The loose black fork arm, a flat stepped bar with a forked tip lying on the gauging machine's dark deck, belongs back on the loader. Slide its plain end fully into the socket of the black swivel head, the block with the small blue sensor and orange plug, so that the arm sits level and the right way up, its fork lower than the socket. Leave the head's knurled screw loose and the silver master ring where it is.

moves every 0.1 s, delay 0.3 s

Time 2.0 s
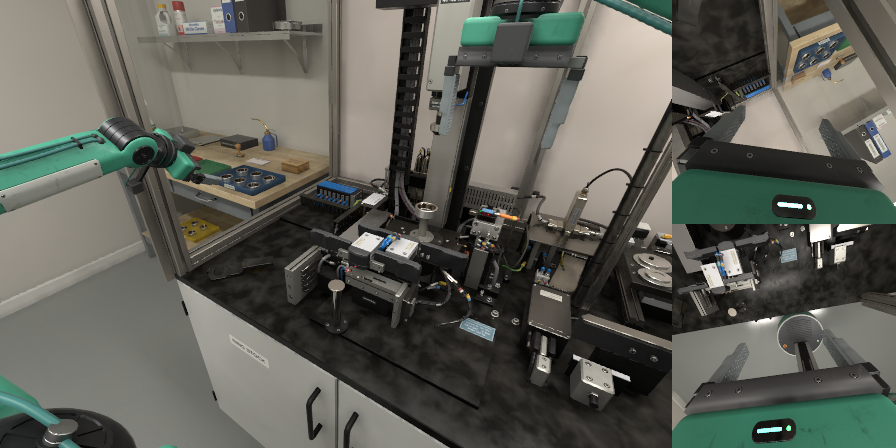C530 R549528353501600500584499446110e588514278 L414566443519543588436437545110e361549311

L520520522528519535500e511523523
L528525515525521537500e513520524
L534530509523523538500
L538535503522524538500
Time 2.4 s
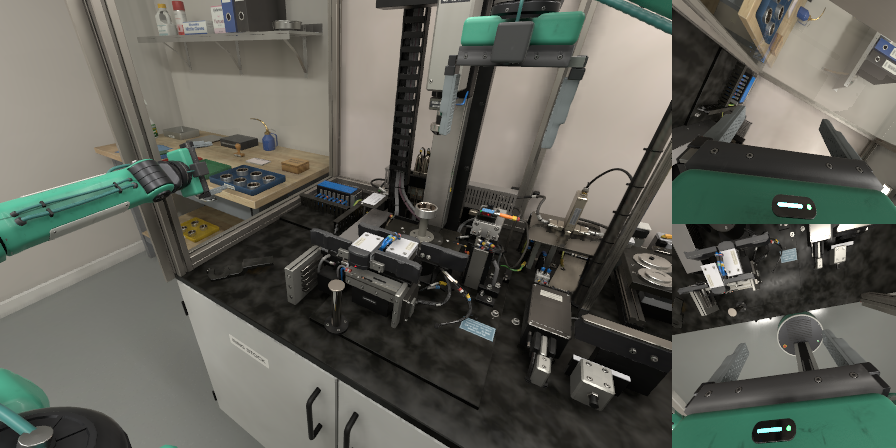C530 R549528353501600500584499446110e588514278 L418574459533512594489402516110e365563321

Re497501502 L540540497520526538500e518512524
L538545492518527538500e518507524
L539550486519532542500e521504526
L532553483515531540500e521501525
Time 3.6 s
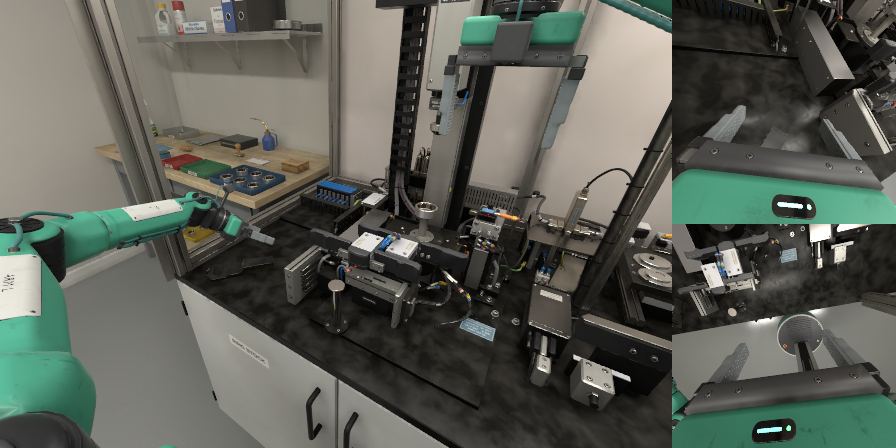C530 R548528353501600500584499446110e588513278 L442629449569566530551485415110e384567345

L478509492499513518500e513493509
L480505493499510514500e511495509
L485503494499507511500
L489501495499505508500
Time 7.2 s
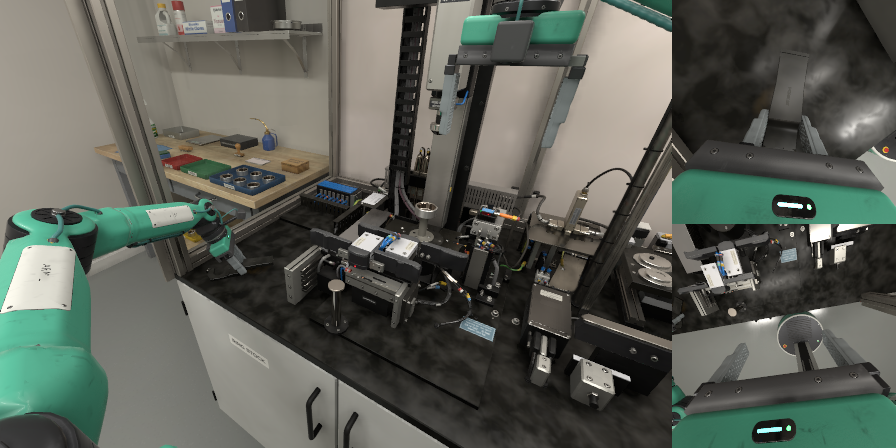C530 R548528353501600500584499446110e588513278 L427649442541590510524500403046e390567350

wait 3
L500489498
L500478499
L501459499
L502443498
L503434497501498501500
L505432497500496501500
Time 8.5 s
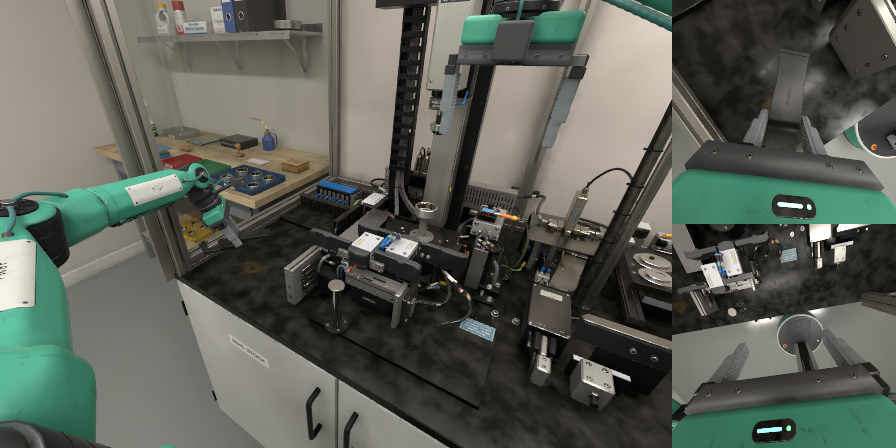C530 R549528353501600500584499446110e588513278 L428620442540591512527500404046e385561345

L543457485500494501500
L553470481500493500500e508486504
L559482479500493500500
L561488478500493500500
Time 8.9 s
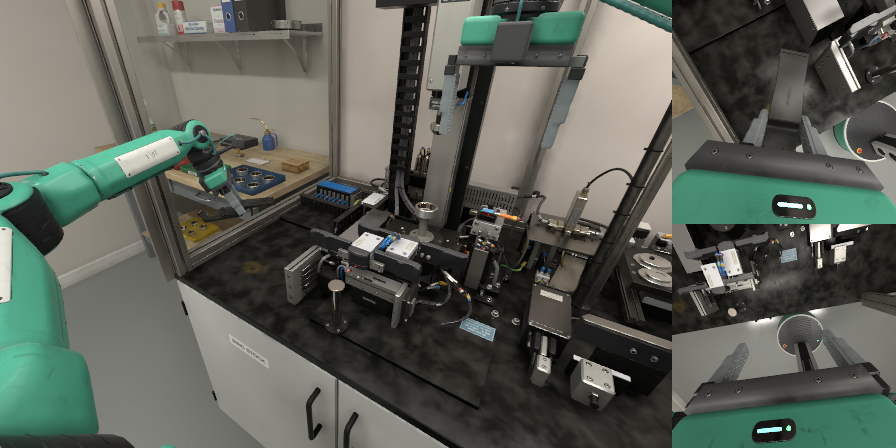C530 R548528353501600500584499446110e588513278 L438592440538591515535500406046e386553344

L562495477500493500500
L561497478500493499500e520485511
L562498478500493499500
L562497478500494500500
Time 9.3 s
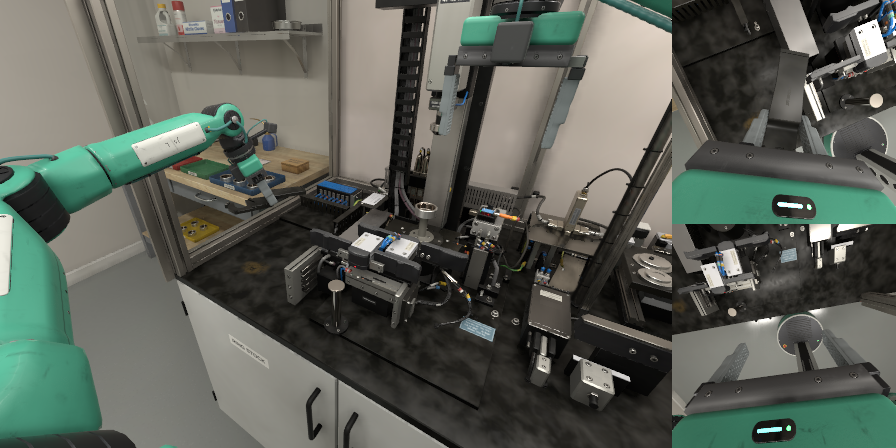C530 R548528353501600500584499446110e588513278 L463586431535592518545501411046e390548347

L562498478500494500500
L561498479501493499500
L562499479501493498500e538483514
L562498479501493498500e542481513
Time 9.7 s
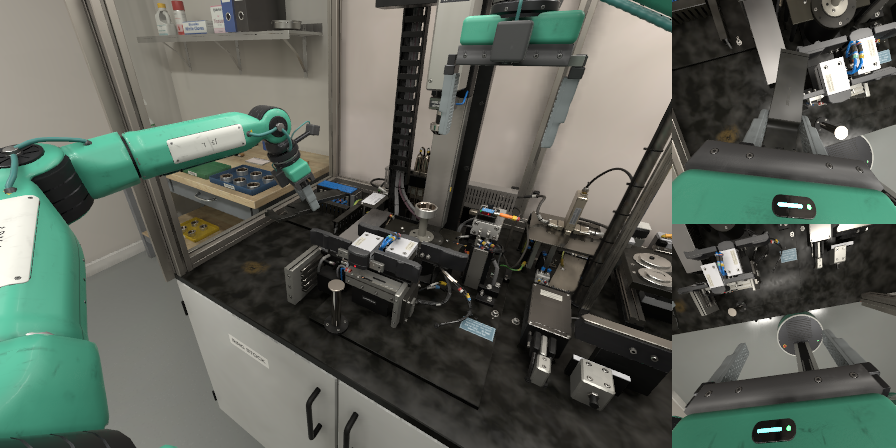C530 R548528353501600500584499446110e587513278 L489586423533592521554500416046e401541353

L562497479502493498500e546482512
L562498479502493498500e549484510
L562499480502493498500e552486509
L562499482502493498500e556488507
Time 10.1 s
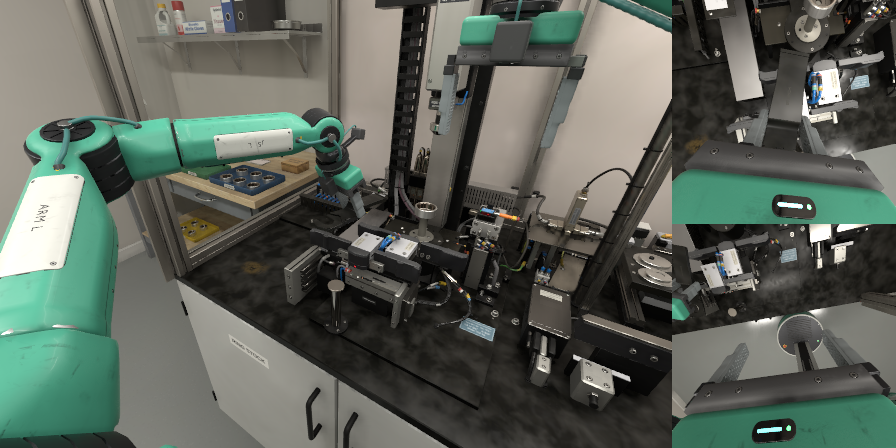C530 R548528353501600500584499446110e587513278 L516586415532591526563500422046e418533358

L563499485502494498500e559491505
L563501487502495498500e561496503
L563503492e563501501
L560505498501498499500e563507499
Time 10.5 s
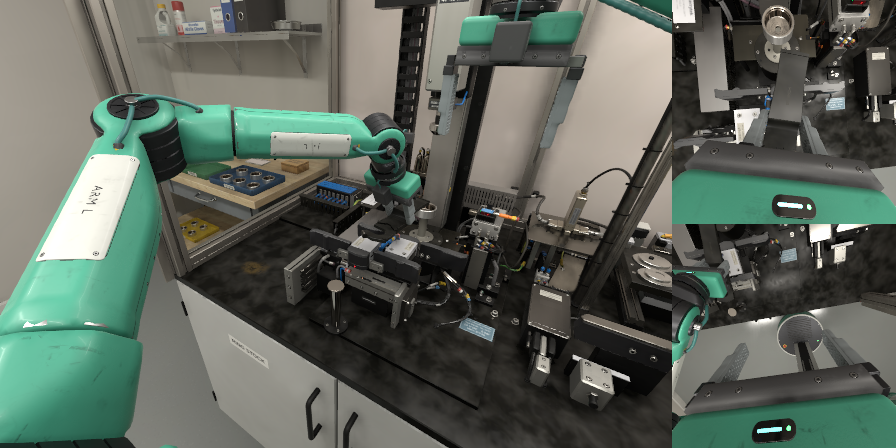C530 R548528353501600500584499446110e587513278 L539586408532590531570500428046e435528360

L551506503e555511498
L540506507501499499500
L525503507
L514502505
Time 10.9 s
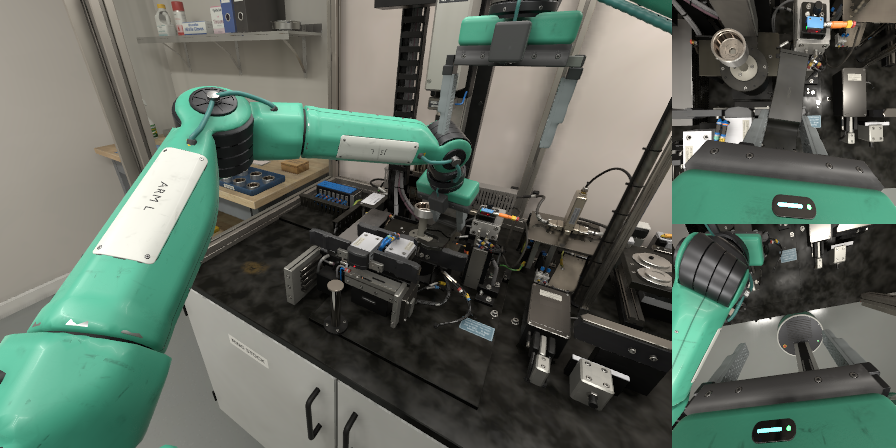C530 R548528353501600500584499446110e587513278 L566588406531589534574500432046e460528360

L505499503
hold
hold
L499498499
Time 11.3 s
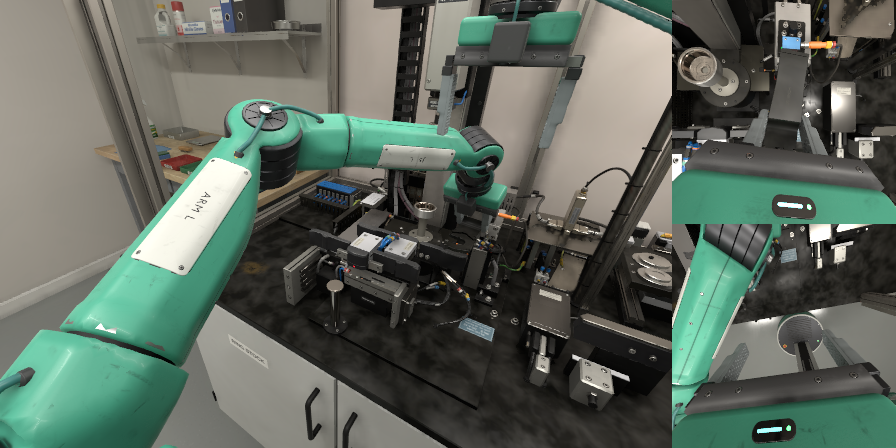C530 R548528353501600500584499446110e586513278 L579591409531588535574500433046e473532359

hold
hold
hold
L499499499
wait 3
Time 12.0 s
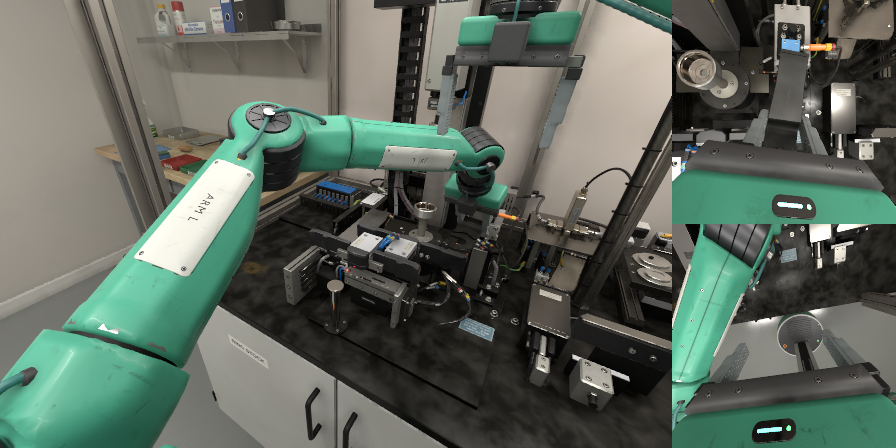C530 R548528353501600500584499446110e587513278 L579591409531588535574500433046e474532359

L500500498498500502500
L500503498497501503500
L501507498495501505500
L500509499493500506500
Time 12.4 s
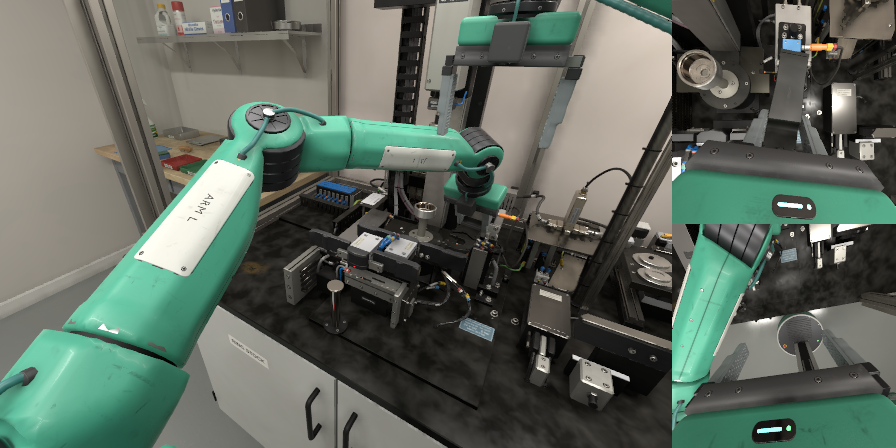C530 R548528353501600500584499446110e587513278 L579591409531588535574500433046e474532359

L501509499493500507500
L500507499494501506500
L500505497496501504500
L500502498498500502500
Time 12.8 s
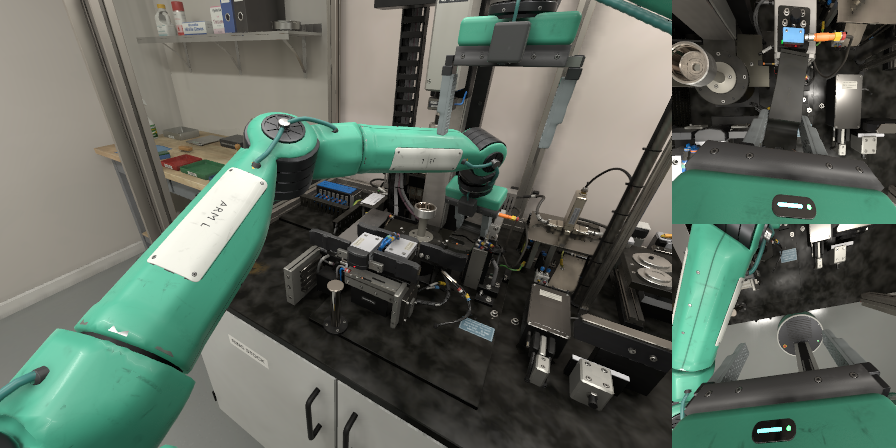C530 R548528353501600500584499446110e586513278 L579595410523594525574500433046e480537359

hold
hold
hold
L499498498
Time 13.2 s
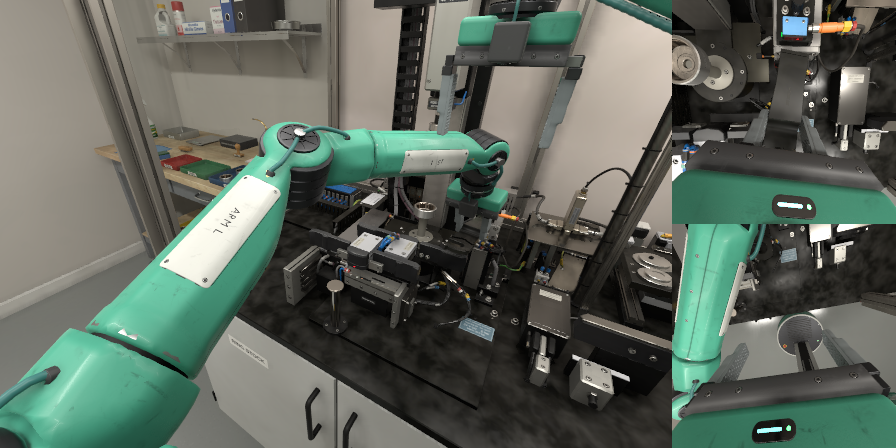C530 R548528353501600500584499446110e587513278 L579597410520596521573500432046e484539358

L499498498500500501500
L500496499498500502500
L500494499496500503500
L500493499495500504500
L500493498496500505500
L500493498496500505500
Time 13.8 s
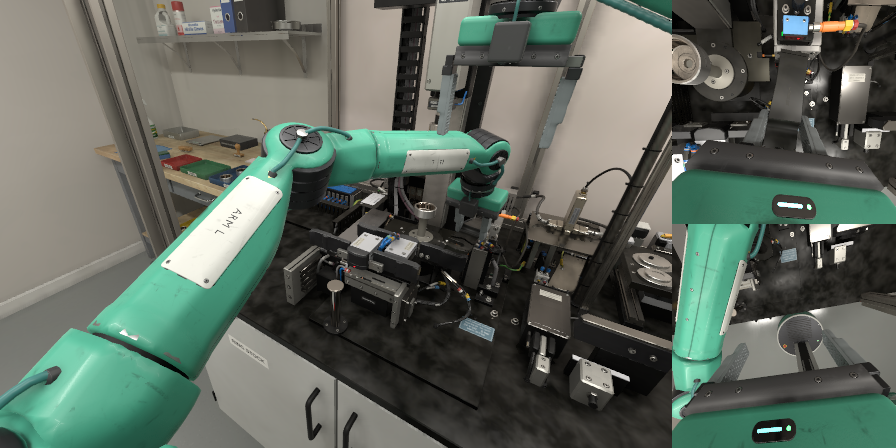C530 R548528353501600500584499446110e587513278 L579597410518596520573500432046e485539358

L500493498496500505500
L500493499496500504500
L501494499496500504500
L501497500
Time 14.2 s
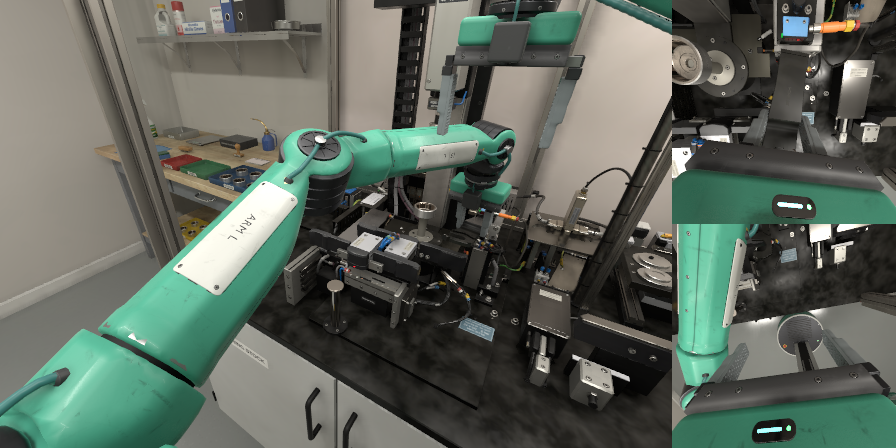C530 R548528353501600500584499446110e586513278 L579594410511599512573500432046e493541355

L501500501499501501500
L500501502500501500500
L501500502
L501498501
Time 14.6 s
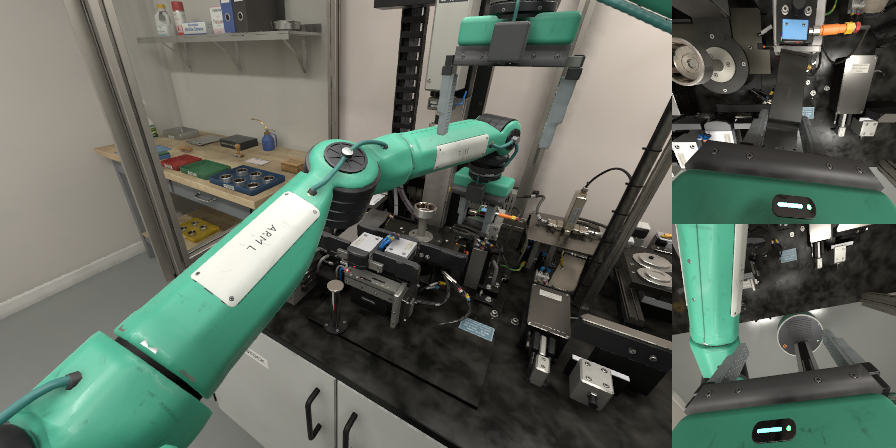C530 R548528353501600500584499446110e586513278 L580593410507600507573500432046e500544352

L500496500
L499495499
L499496499501500499500
L498499499503500498500
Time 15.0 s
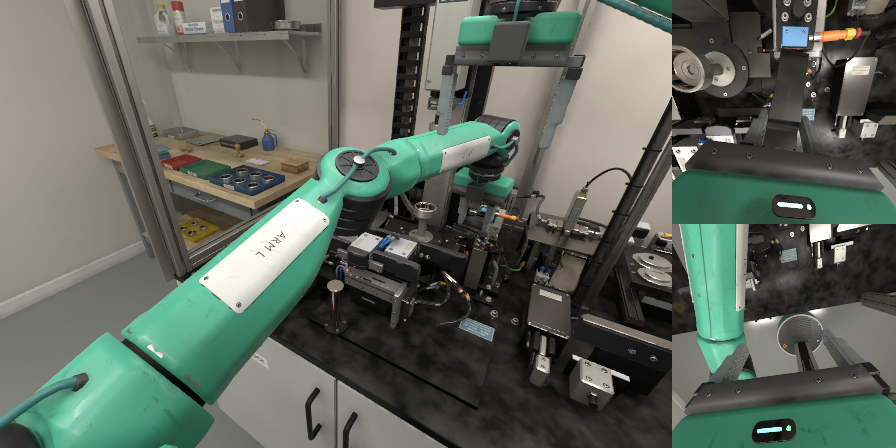C530 R548528353501600500584499446110e586513278 L580594412507600507572500431046e503545350

L498502499505500496500
L498503499506500494500
L498503499506500494500
L498503499505500495500
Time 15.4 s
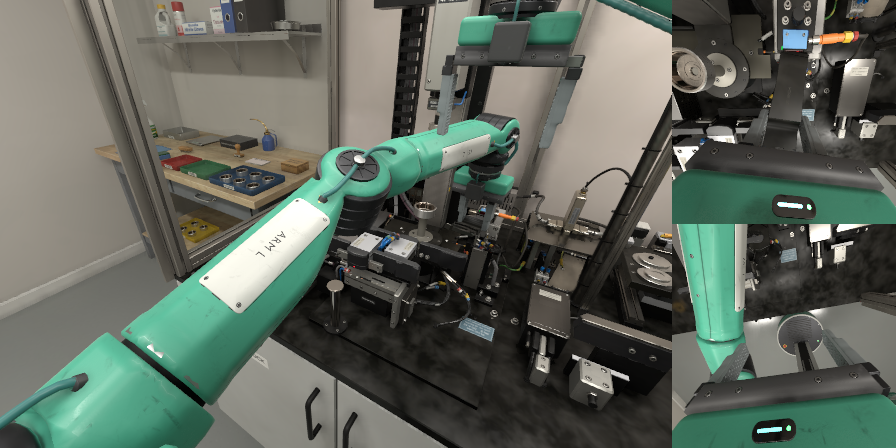C530 R548528353501600500584499446110e586513278 L580593413508599509572500431046e499543353

L499502499505499495500
L499503499505499495500
L499503499505499496500
L499503499506499496500
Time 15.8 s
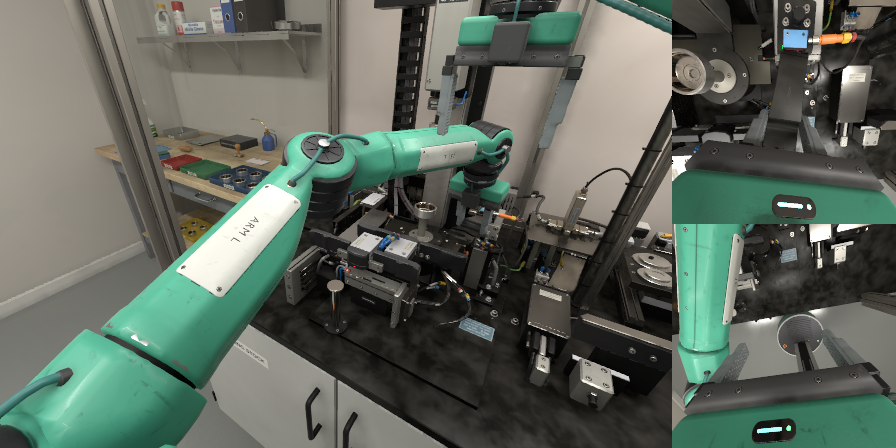C530 R548528353501600500584499446110e587513278 L580595413517597517572500431046e488541357

L500503500506499496500
L500503500505499496500
L501503500505499496500
L501503500505498496500
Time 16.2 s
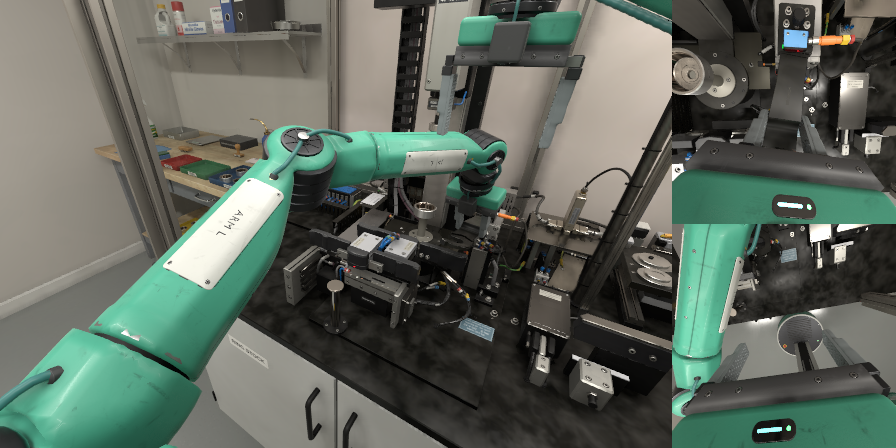C530 R548528353501600500584499446110e586513278 L580598413523594525573500431046e482539359

L502503500504497497500e501499499
L504502500503496498500
L505501499501496499500
L503500498500497500500
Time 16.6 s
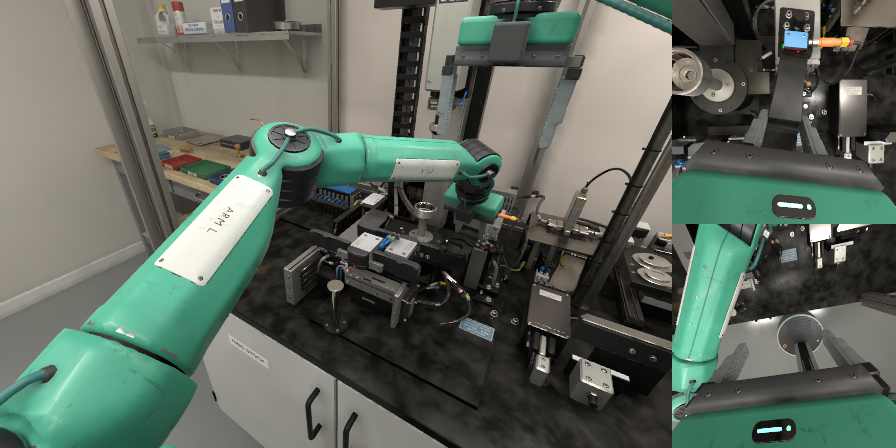C530 R548528353501600500584499446110e587513278 L581600413529590532574500433046e479538360

hold
L500498498
hold
hold
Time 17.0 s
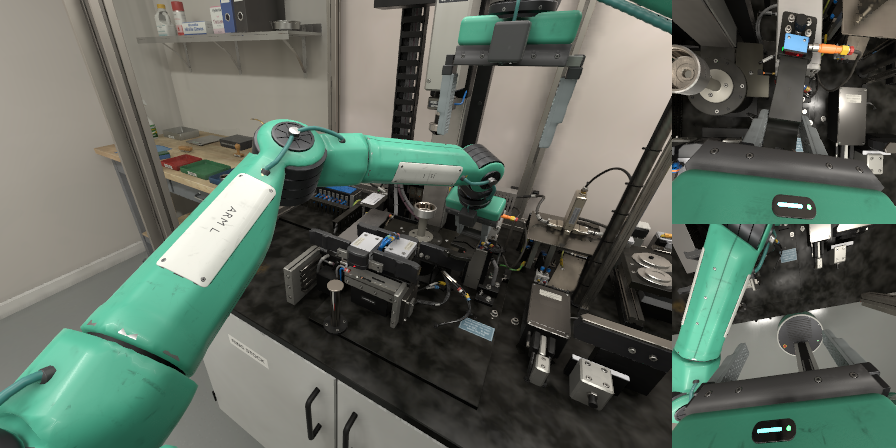C530 R548528353501600500584499446110e586513278 L582601413528589534577500436046e481538359

hold
hold
L500498497
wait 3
L501498498
L501498498500500500500
L502498499
L502499499500499500500
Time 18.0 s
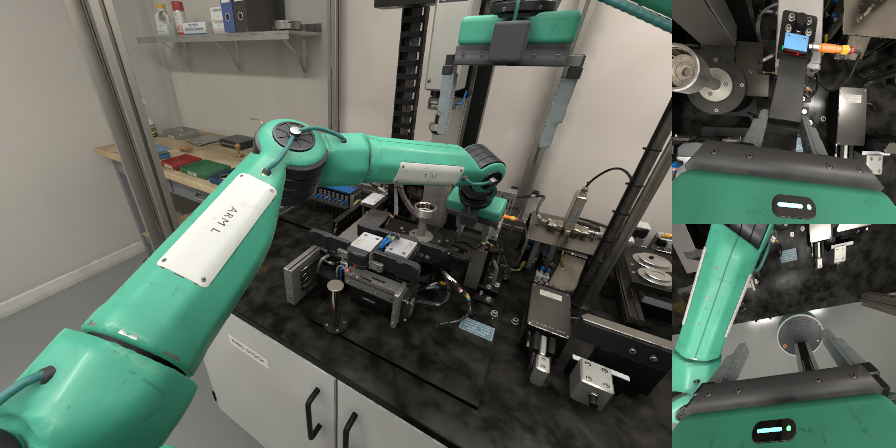C530 R548528353501600500584499446110e586513278 L582600413528590534577500436046e481538359

L502499499
L502499500
L503498502
L503498502
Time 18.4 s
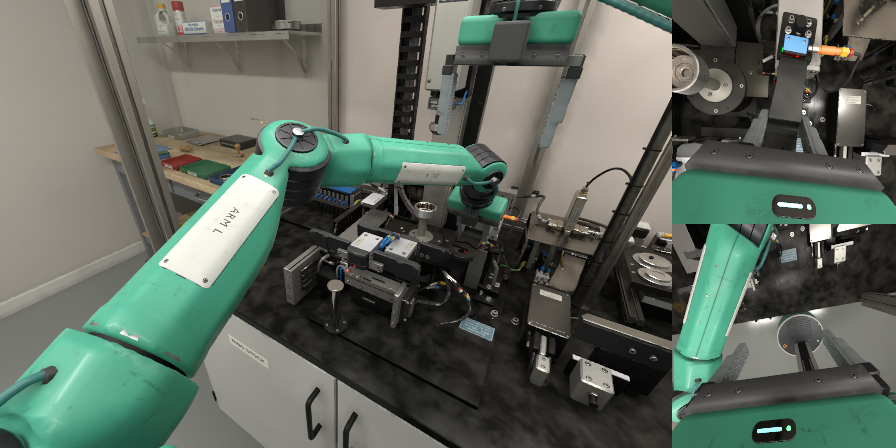C530 R548528353501600500584499446110e586513278 L583601414528590534578500437046e482538359

L503498502
L504498502500500500500
L504498503
L504499503
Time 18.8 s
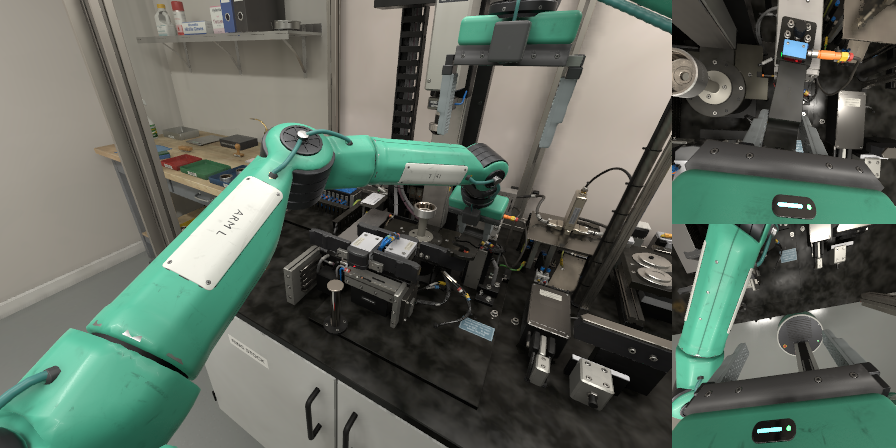C530 R548528353501600500584499446110e586513278 L584600415528590534578500437046e484539358

L503499503
L503498502
L503498502
L504498502
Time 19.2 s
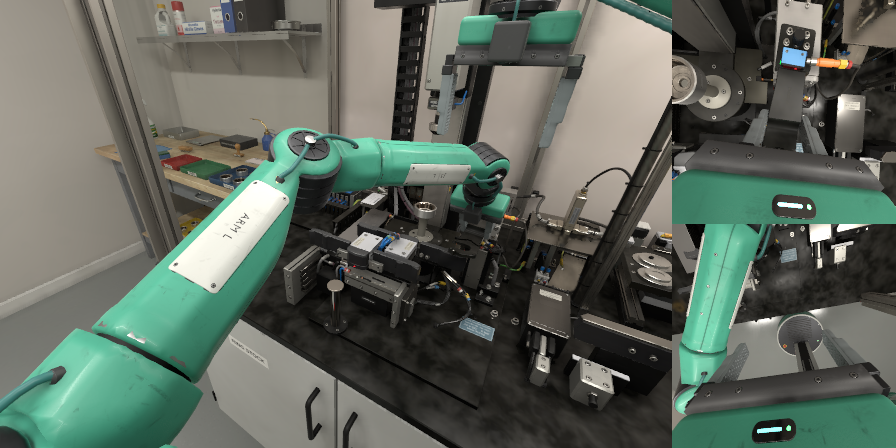C530 R548528353501600500584499446110e586513278 L585601417528590534578500437046e486541358

L504498503
L503498503
L502498501
hold
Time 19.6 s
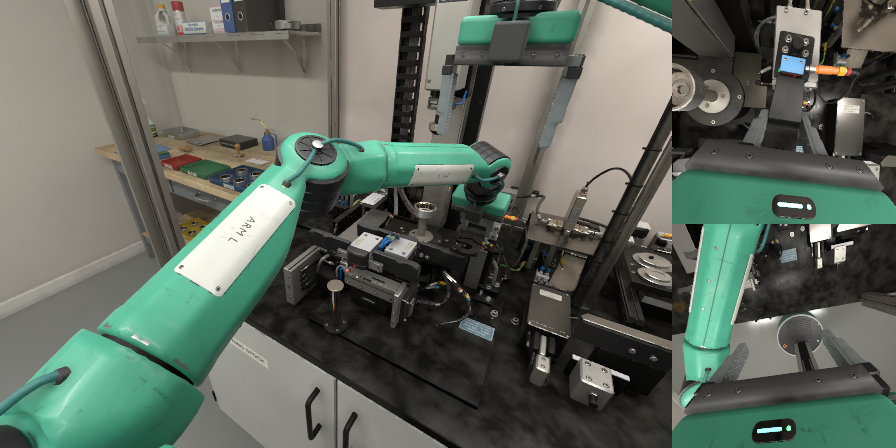C530 R548528353501600500584499446110e586513278 L587601419527590534578500438046e490543357

hold
L500499499500500500500
hold
hold
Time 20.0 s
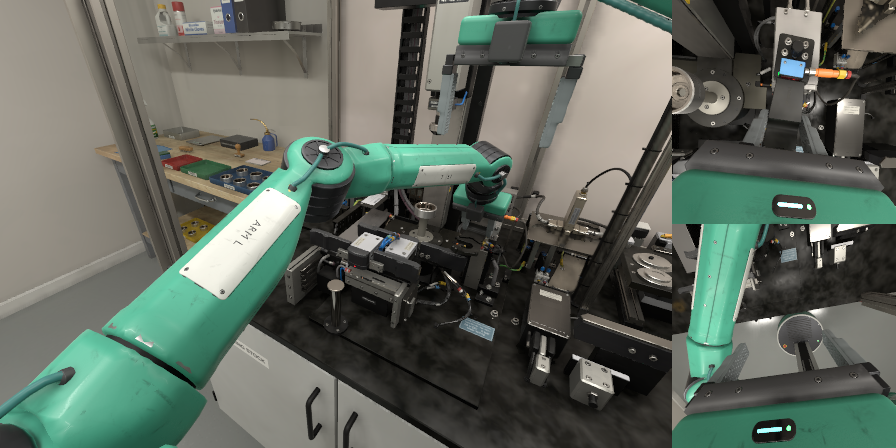C530 R548528353501600500584499446110e587513278 L588601419527590533578500437046e491543357

hold
L500498498
hold
hold
hold
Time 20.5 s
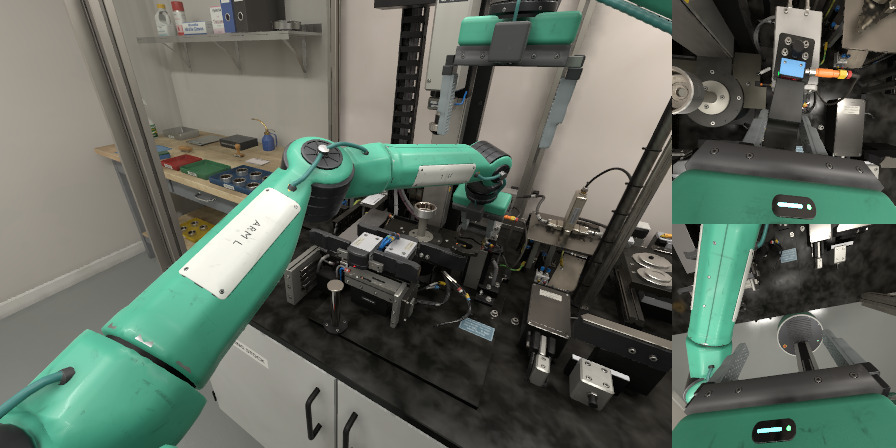C530 R548528353501600500584499446110e587513278 L587601419527591533578500438046e491543357

hold
L500498499500500500515
L501498500501500500509
L502498501
L501499500
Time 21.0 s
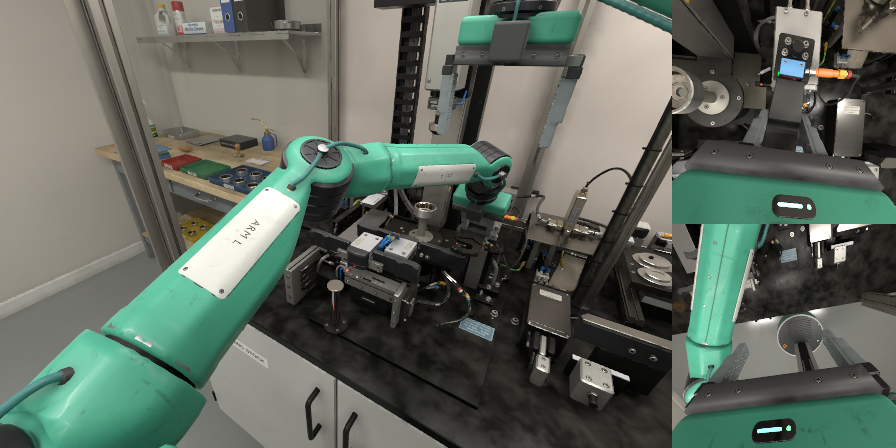C530 R548528353501600500584499446110e586513278 L587601419527590533578500438047e490543357

L500499499500500500521
L499499498
hold
hold
